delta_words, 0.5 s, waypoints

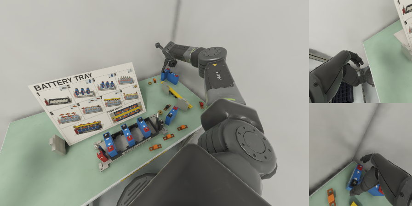R 117 433 780, -19 97 15, 60 0 80, 96, tips 15 -12 123, 24 106 124, 6 107 125, -10 40 66, -21 39 59. L -541 315 13, 0 100 0, 67 0 -75, 36, tips 15 -21 124, 24 -72 125, 6 -72 126, -10 -40 66, -21 -39 59. Base. Head -42 45. Camera 532, 3 74 67, 100 -4 0

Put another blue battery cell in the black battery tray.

R down 30t500500500i500500500m500500500 L right 0t500500500i500500501m500500500r500500500l501500500 B500500500 E501500
